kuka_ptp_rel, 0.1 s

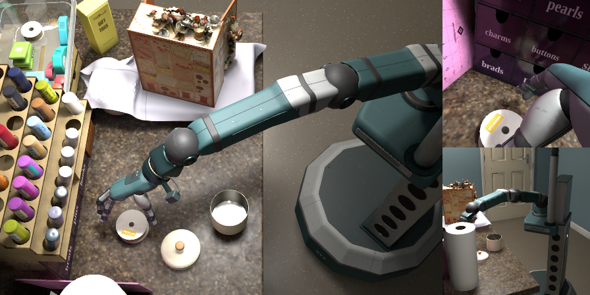R joints -71 64 31 38 37, 296 804 60, -26 36 -89, 74 68 6, 96, tips 15 -9 124, 21 103 125, 4 104 125. Torso joints 538. Camera -120 896 1157, 33 -30 -90, -68 -73 -1

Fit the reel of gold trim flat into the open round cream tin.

PTP_REL {A1 -0.08, A2 0.00, A3 1.31, A4 -1.32, A5 0.06}
GRIP(73.6)
SET_thumb({thumb_x 0.0, thumb_y 3.0, thumb_z 0.0})
SET_index({index_x 0.0, index_y -4.5, index_z 0.1})
SET_middle({middle_x 0.0, middle_y -3.5, middle_z 0.0})
